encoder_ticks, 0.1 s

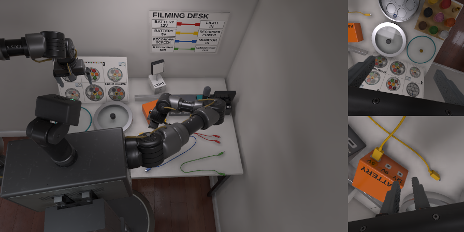R joints 58 60 -87 128 -64 -42 83, 404 -327 117, 33 6 -94, -84 47 -26, 23. L joints 131 2 -106 98 -69 39 -173, 457 11 474, 0 0 -100, 0 100 0, 110. Torso joints 940. Base. Camera -264 -221 1381, 47 -16 -87, -18 -98 8
2710,2735,1057,3501,1322,1567,2990,23,3541,2067,837,3161,1265,2490,85,110,940,0,0,2048

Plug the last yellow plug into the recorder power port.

2635,2745,1068,3520,1450,1504,2735,23,3541,2067,838,3161,1265,2490,86,110,940,0,0,2048
